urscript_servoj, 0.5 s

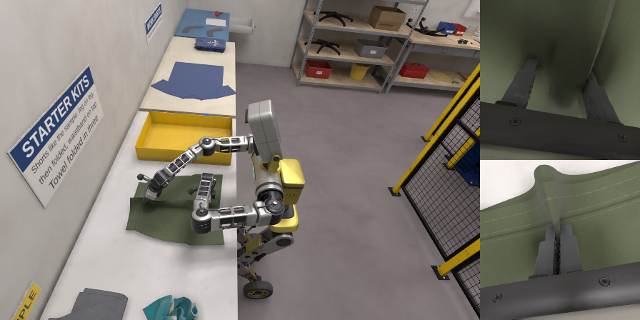R joints 88 -2 -101 46 -109 62 -123, 657 1 853, 50 -1 -87, -3 -100 -1, 4. L joints 90 14 -104 109 -94 79 -86, 334 -1 815, -1 3 -100, -3 -100 -3, 51. Torso joints 340. Base. Camera 314 882 2010, -10 -72 -68, -99 4 11
servoj([1.5357, -0.0308, -1.7687, 0.8036, -1.8960, 1.0814, -2.1403]) # right
rq_move(246) # right
servoj([1.5720, 0.2396, -1.8073, 1.9000, -1.6368, 1.3776, -1.5048]) # left
rq_move(136) # left
set_torso([0.340])
set_base([0.000, 0.000, 0.0000])

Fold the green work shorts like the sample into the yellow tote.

servoj([1.5358, -0.0323, -1.7679, 0.8007, -1.8951, 1.0813, -2.1422]) # right
rq_move(252) # right
servoj([1.5720, 0.2467, -1.8174, 1.9036, -1.6368, 1.3865, -1.5084]) # left
rq_move(164) # left
set_base([0.000, 0.000, 0.0003])
